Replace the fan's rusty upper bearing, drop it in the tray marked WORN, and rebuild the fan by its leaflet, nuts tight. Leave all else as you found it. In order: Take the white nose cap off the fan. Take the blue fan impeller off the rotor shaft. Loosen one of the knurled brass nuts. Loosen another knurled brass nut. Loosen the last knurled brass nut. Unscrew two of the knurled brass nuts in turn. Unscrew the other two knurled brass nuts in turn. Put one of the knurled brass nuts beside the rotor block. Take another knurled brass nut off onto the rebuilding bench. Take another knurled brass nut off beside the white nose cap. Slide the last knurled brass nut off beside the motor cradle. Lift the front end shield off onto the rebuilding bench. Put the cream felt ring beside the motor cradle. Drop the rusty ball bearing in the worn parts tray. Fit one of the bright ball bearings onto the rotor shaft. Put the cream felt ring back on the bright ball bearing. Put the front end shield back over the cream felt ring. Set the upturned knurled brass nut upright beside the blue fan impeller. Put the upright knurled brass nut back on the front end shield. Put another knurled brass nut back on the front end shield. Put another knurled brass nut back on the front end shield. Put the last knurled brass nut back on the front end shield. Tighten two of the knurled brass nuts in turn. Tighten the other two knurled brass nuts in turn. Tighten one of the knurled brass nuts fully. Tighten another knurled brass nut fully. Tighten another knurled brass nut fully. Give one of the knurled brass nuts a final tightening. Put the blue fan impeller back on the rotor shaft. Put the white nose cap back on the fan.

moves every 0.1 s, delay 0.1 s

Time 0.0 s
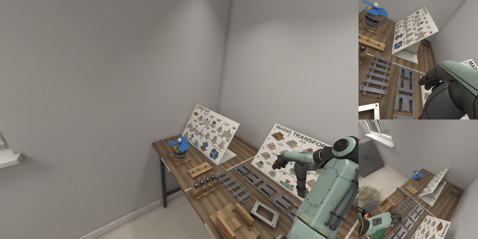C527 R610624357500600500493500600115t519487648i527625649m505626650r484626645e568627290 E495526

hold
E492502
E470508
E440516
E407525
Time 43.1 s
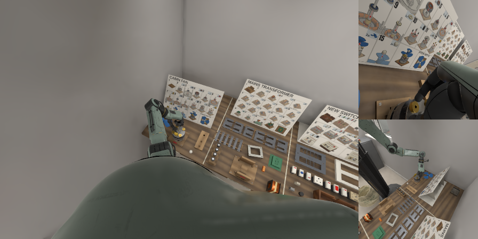C558 R495725378511596475596496527016t516531649i520579650m508552589r486549580e480648298 E483557

R501501499t502506500i501494500
Rt500506500
Rt500506500i501493500
R499502499499493500500t499500500i500493500
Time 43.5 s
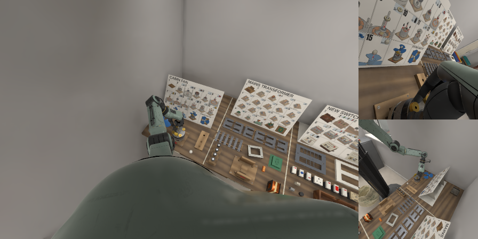C558 R495725378508596474599496514009t520536649i521575651m508553589r486549580e479642305 E483557

R499502500499481500500t499505498i500494498
R499502499500473500500t500512496i502488495m500500497r500500497
R499502497500471500500t501520494i503482493m500500496
R500503497500471500500t500520494i503481493r500500496
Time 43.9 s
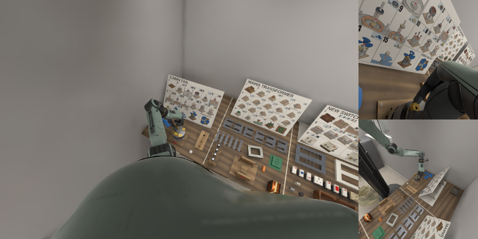C558 R494725378515596476591497542007t522537649i521573650m508553588r486549578e480649296 E483557

R500503498500471500500m500500496r500500497
R500503498500470500500m500500496r500500497
R500503498501470499500r500500497
R501502498501470499500m500500496r500501497
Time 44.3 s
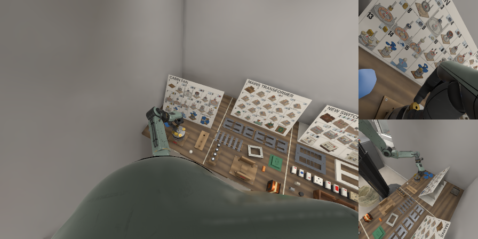C558 R494725378523596484564497576005t521539648i521573650m508553583r486549574e484658281 E483557

R501502498500470500500
R501502499501477500500m500500496r500501497
R502502499501489500500
Rm500500497r500501497
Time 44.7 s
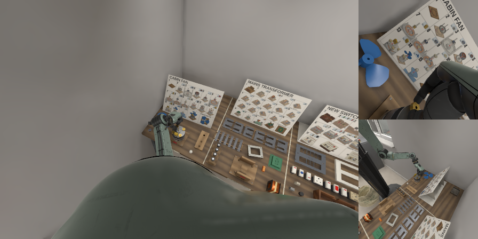C558 R494725378527596494533497594005t521539648i521573650m508553579r486550571e489662268 E483557

hold
Rm500501498r500501498
Rt500509497i502490497m500501500r500500499
Rt501500500i500499500m500500501r500499501
Rt500499500i500501500
hold
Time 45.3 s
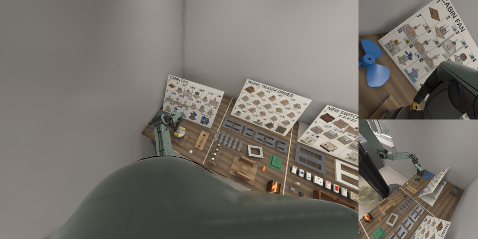C558 R494725378527596494533497595007t521538648i521574650m508554577r486550569e489662267 E483557

R501502500t500499500i500501500
Ri500501500
Rt500496500i499504500
Rt500495500
Rt500495500
Rt500495501
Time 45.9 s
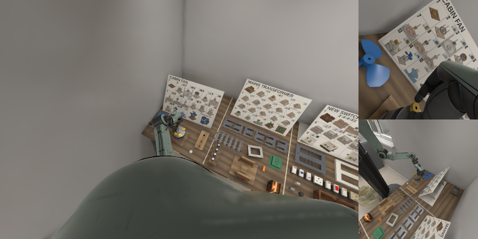C558 R494725378527596494532497595011t520536648i520578650m508553577r486550569e489662267 E483557

Rt500495501
R501501499i500499500
R500496498500501499500
R498488495500504498500t501496501
R494485490500510495500
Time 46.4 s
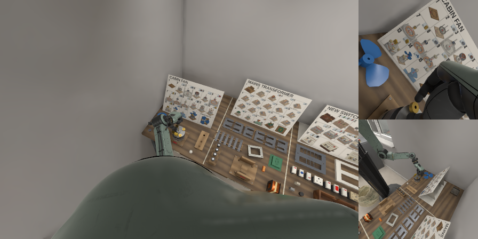C558 R494724377527596493534497594015t522532648i520578650m508553577r486550569e489662267 E483557

R489490483500520491500t499500500i500500499m500500502r500500502
R486495480500525488500t499502500i500501500m500498505r500499506
R486498480499526488500t499503500i500501500m500497506r500499507
R489501485499520490500t499502500m500500507r500499507
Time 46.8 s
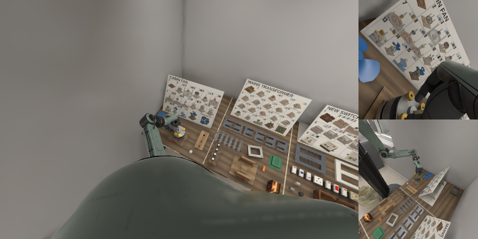C558 R490720370537592484560490580015t521532649i520579650m508552581r486549573e484661270 E483557

R494505493499510495500m500501506
R499506497r500500503
R501503499499501500500m500500503
Rm500500503
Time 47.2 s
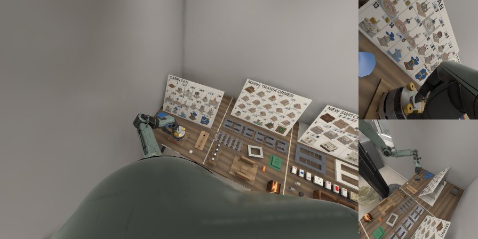C558 R488721366540589478569486571014t520533649i520579650m508552587r486549579e480659276 E483557

R499500500
hold
hold
R501504500
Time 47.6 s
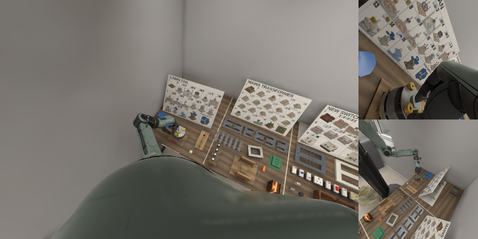C558 R488721366540589478570486570014t520533649i520579650m508552590r486549579e479659276 E483557

R500507500
R500509500501501499500
R500509500t500502500i500498500
R500506500500500500500t499505500i500495500
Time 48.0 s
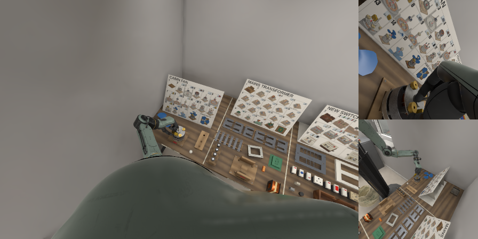C558 R488724366540589478570485570013t520533649i521578650m508552590r486549579e479658277 E483557

hold
Rt500505500i500502500
Rt500501500i500499500
Rt502513496i502488496m500500498r500500499
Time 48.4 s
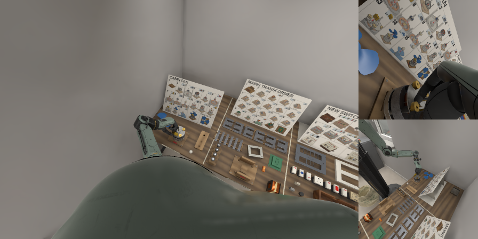C558 R488725366540589478570486570008t519537649i521575650m508552590r486549579e479658277 E483557

Rt503525491i504476492m500499496r500500496
Rt504533486i506468486
R500500500500498500500m500500496r500500496
R500500500500488500500m500500496r500500497
R500501499500478500500m500500496r500500497
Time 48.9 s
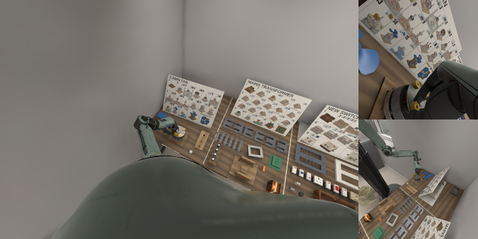C558 R488726366540589478569486571004t519539648i521573649m508551586r486549575e479658277 E483557

R501500498500473500500m500500496r500501497
R501501498500472501500
R501501499501472501500t500531488i506468486m500500496r500501497
R501501499501472500500
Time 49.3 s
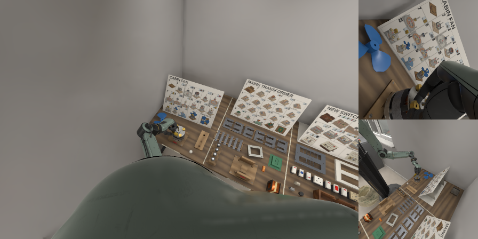C558 R488725366545589493539487591004t523540648i521573650m509552581r486550572e486664262 E483557

R501501499501472500500m500500497r500501497
R500502500501473500500
R501502500502483500500t498531487m500501498r500501498
R502503501502493500500
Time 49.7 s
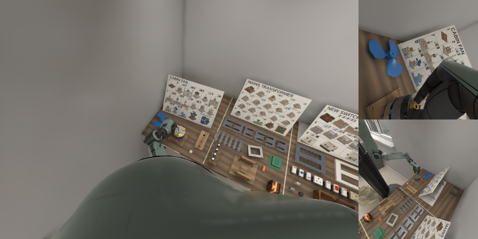C558 R488725366544589511501487599005t523539648i521573650m509552578r486551568e492666248 E483557

hold
Rt497531488i506467485m500502499r500501500
hold
Rt497519494i503479493m500501500
